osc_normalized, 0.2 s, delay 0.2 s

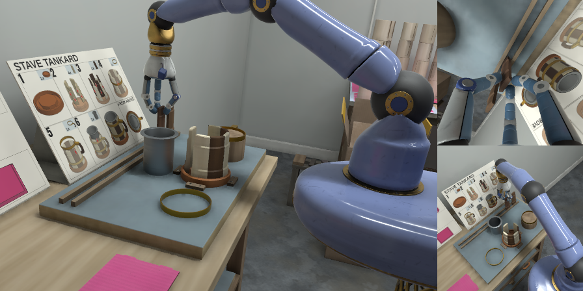R 656 -162 929, 0 0 -100, 100 0 0, 16, tips 0 -25 146, 10 6 147, -10 6 146. Base. Camera 179 833 1220, 26 -91 -33, -95 -31 9

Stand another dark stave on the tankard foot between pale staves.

[0.000, 0.000, 0.000, 0.000, 0.000, 0.000, 0.87, 0.000, 0.055, 0.000, -0.008, -0.001, -0.001, 0.000, 0.000, 0.000, 0.000, 0.000, 0.000]
